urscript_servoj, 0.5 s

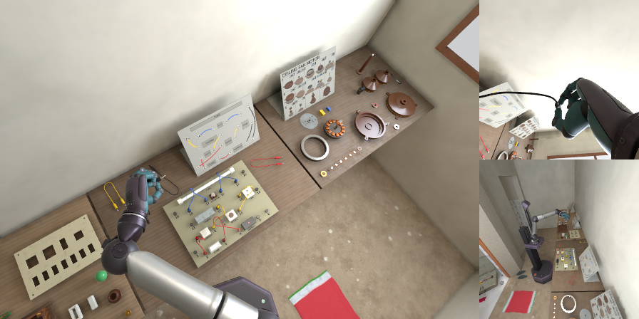R joints -1 21 48 71 93 -70 -149, 625 153 602, 43 -68 -60, 90 27 34, 1, tips 17 34 106, 19 56 108, 7 45 63, -10 43 56, -22 42 51. Torso joints 732. Base. Camera 340 70 1323, 35 -20 -91, -31 -95 9
servoj([-0.0097, 0.3656, 0.8307, 1.2412, 1.6271, -1.2293, -2.6048])
rq_move(251)
set_thumb([0.017, 0.034, 0.106])
set_index([0.019, 0.056, 0.108])
set_middle([0.007, 0.045, 0.063])
set_ring([-0.010, 0.043, 0.056])
set_little([-0.022, 0.042, 0.051])
set_torso([0.732])
set_base([0.000, 0.000, 0.0000])

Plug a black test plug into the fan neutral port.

servoj([-0.0118, 0.3665, 0.8309, 1.2399, 1.6264, -1.2307, -2.6046])
rq_move(254)
set_thumb([0.018, 0.041, 0.103])
set_index([0.020, 0.050, 0.104])
set_base([0.032, -0.120, 0.0010])
